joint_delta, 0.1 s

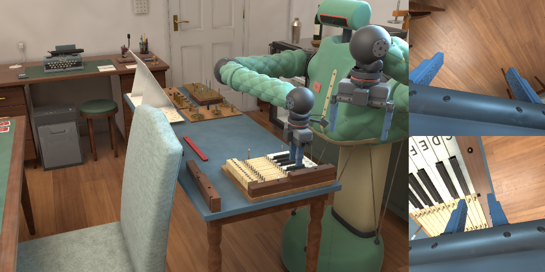R joints 96 -14 -87 84 -85 91 -77, 557 435 932, 0 0 -100, 9 100 0, 36. L joints 149 82 -122 91 98 -116 49, 597 753 1165, 0 0 -100, -64 77 0, 110. Torso joints 524. Camera 1268 1499 1557, -31 -86 -39, -94 35 -2

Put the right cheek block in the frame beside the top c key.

R508538503502509506600508 L500499500500500500500500
